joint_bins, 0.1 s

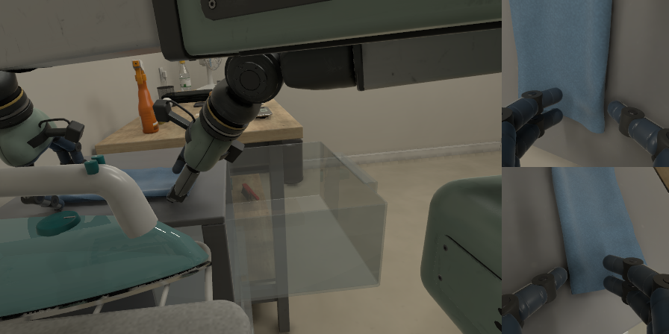R joints -64 84 198 -18 -41 81, 432 516 909, 48 53 -70, 88 -26 41, 35, tips 0 -27 146, 12 25 147, -12 26 146. L joints 61 89 193 24 -76 -72, 453 709 910, 44 0 -90, -89 13 -44, 45, tips 0 31 145, 12 -31 147, -12 -30 146. Torso joints 634. Camera -23 417 1092, 94 -4 -35, -7 -99 -8

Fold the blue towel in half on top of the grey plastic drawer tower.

128 130 125 129 126 127 73 128 128 128 128 128 128 128 128 128 128 130 127 128 126 130 105 128 129 128 128 128 128 128 128 128 128
